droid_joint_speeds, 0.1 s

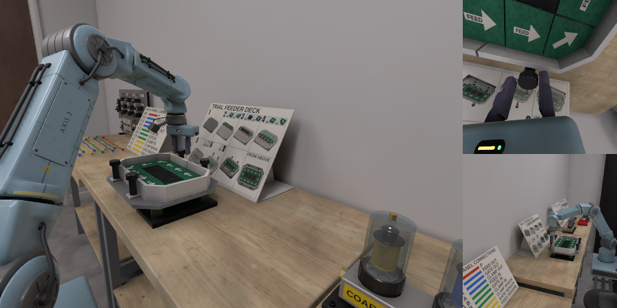R joints -51 33 -23 78 -12 86 -25, 508 339 118, -1 -1 -100, -46 89 0, 37. Torso joints 381. Base. Camera 124 -380 315, 64 73 -26, 75 -66 2

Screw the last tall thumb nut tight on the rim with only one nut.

[0.36, -0.13, 0.58, 0.13, -0.27, -0.13, -1.86, 0.48, 0.000, 0.000, 0.000, 0.00]
